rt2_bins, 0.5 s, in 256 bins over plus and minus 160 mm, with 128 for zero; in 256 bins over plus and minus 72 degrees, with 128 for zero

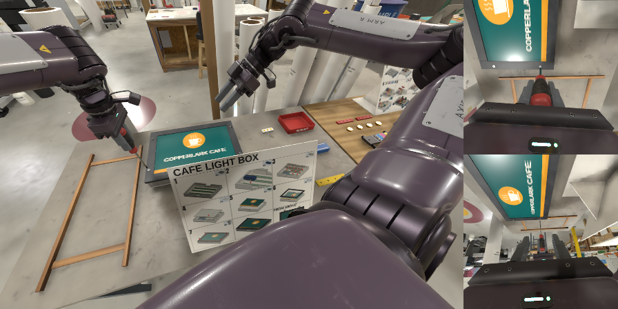R 510 -248 1186, 16 69 -71, -97 23 0, 47. L 591 58 1099, 0 0 -100, -92 39 0, 29. Base. Head -32 50. Camera 121 -43 1461, 54 -34 -77, -53 -85 0

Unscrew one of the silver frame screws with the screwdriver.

0 128 128 128 128 128 128 147 130 128 120 128 128 128 254 128 128 128 128 128
